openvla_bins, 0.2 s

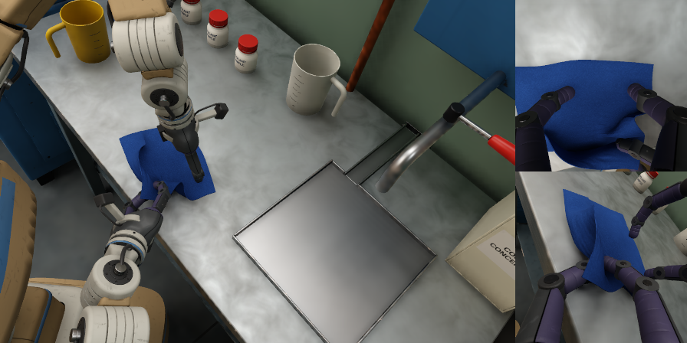R -197 33 744, 3 -54 84, 90 -35 -26, 0, tips 0 -5 145, 0 6 147. L -132 -21 779, 1 48 88, 42 79 -44, 60, tips 0 39 146, 0 -38 146. Camera 1490, 12 -53 -84

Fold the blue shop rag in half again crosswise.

128 128 128 128 128 128 0 128 128 128 128 128 128 127 132 134 128 128 128 122 128 128 128 128 128 128
